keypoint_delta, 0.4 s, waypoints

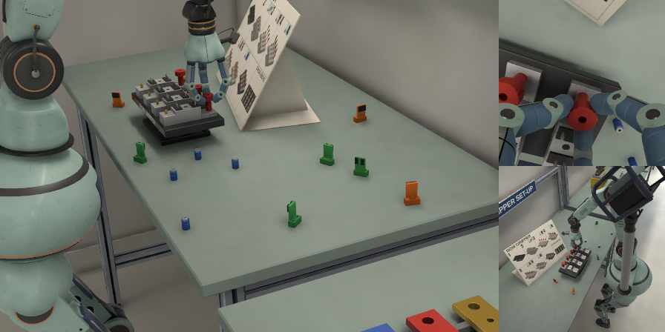R -130 618 1668, 0 100 0, 22 0 -98, 19, tips 0 -17 146, 15 8 146, -15 10 146. Base. Camera 724, -3 43 90, 100 6 0

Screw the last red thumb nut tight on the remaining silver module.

R500499499515500485485500514t500521488i470490481m523480482 B500500500
